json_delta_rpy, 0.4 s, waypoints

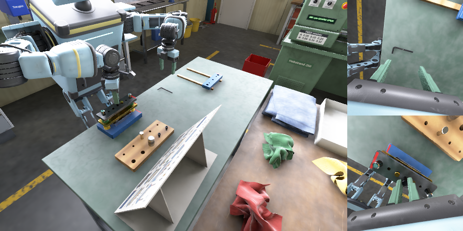R 373 -112 142, 0 0 -100, 75 -67 0, 15. L 373 251 152, 0 0 -100, 100 5 0, 70. Base. Camera 975 -494 660, -44 60 -67, 78 62 4

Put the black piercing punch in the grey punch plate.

{"right": {"position": {"x": -0.2, "y": 0.0, "z": -10.3}, "grip": 0.00}, "left": {"position": {"x": -0.2, "y": 0.0, "z": -0.1}}}
